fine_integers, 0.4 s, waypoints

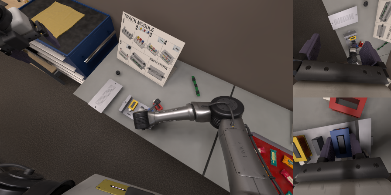R 368 40 38, 39 -11 -91, -28 -96 0, 36. L 400 417 424, 15 0 -99, 70 -71 11, 94. Base. Head 14 69. Camera 214 14 712, 35 9 -93, 25 -97 0
36810,4007,3801,29883,-4267,6370,3554,39981,41676,42438,28435,11764,2173,9400,0,0,0,2508,11996

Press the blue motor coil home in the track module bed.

36805,4016,2802,29881,-4265,6377,2622,39987,41673,42441,28433,11764,2174,9400,-6,-17,-3,2511,11995
